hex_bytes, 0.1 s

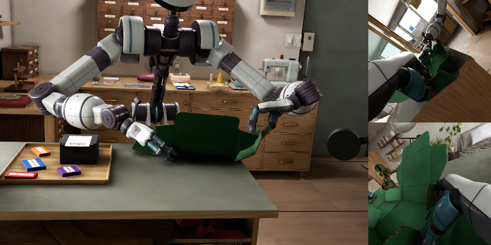R -24 477 1485, 84 53 14, 18 -4 -98, 119, tips 21 -20 148, 30 136 149, 6 137 150. L 298 414 1518, -33 89 -32, 94 33 -5, 0, tips 23 -48 153, 33 -64 154, 6 -65 154. Base. Camera 1361, 1 24 97, 100 -6 0

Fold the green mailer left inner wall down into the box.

7E88197D48578037EA2EA7FD8218018007DE8118007BD81F83B7D08007EF7E77BAFFF800800800800800800800800800800800800
